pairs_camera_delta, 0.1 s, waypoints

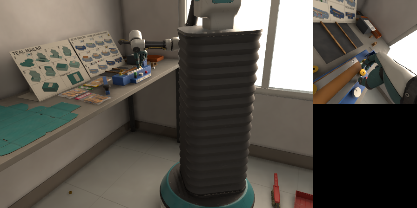R -114 -255 1706, 5 92 39, 13 -39 91, 31, tips 16 23 124, 24 69 125, 6 69 125, -10 40 66, -21 39 59. Base. Camera 1277, -5 -92 -38

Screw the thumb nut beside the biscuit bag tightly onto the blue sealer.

position x=-1 y=+0 z=+0 rotation rx=+0.1 ry=+0.0 rz=+0.1 grip=-2 thumb thumb_x=-1 thumb_y=+2 thumb_z=+0 index index_x=+0 index_y=+0 index_z=+0 middle middle_x=+0 middle_y=+0 middle_z=+0 ring ring_x=+0 ring_y=-1 ring_z=+0 little little_x=+0 little_y=+1 little_z=-1 | base forward=+0 left=+1 turn_left=+0.0
